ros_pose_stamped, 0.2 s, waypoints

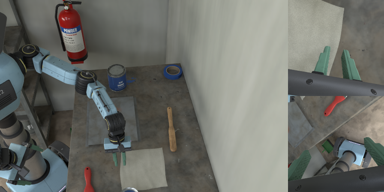R 521 -120 245, 0 46 -89, 34 -84 -43, 110. L 667 166 49, 26 -23 -94, -72 -69 -3, 24. Camera 1180 -278 1158, -45 53 -72, 78 63 -1
right_pose: {position: {x: 0.5206, y: -0.1197, z: 0.2446}, orientation: {x: -0.957, y: -0.169, z: -0.039, w: 0.231}}
right_gripper: {position: 0.1100}
left_pose: {position: {x: 0.6672, y: 0.1657, z: 0.0491}, orientation: {x: 0.904, y: -0.390, z: 0.167, w: 0.053}}
left_gripper: {position: 0.0245}

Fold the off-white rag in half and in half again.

right_pose: {position: {x: 0.5208, y: -0.1194, z: 0.2445}, orientation: {x: -0.957, y: -0.169, z: -0.039, w: 0.231}}
left_pose: {position: {x: 0.6706, y: 0.1670, z: 0.0322}, orientation: {x: 0.904, y: -0.390, z: 0.167, w: 0.054}}
